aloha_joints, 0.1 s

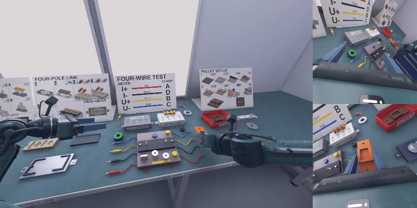R joints 103 49 -120 129 25 -59 -79, 496 -139 89, 78 19 -60, 16 -98 -11, 44. L joints -10 43 34 130 -94 69 -5, 415 311 165, 72 -56 -40, -48 -83 28, 110. Torso joints 248. Base. Camera 118 15 459, 85 14 -51, 17 -99 0
[-0.176, 0.752, 0.599, 2.268, -1.634, 1.205, -0.088, 1.00, 1.793, 0.852, -2.088, 2.260, 0.432, -1.026, -1.370, 0.40, 0.248, 0.000, 0.000, 0.000]

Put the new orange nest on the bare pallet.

[-0.177, 0.752, 0.598, 2.268, -1.635, 1.205, -0.089, 1.00, 1.797, 0.840, -1.987, 2.237, 0.642, -1.003, -1.192, 0.31, 0.248, 0.000, 0.000, 0.000]
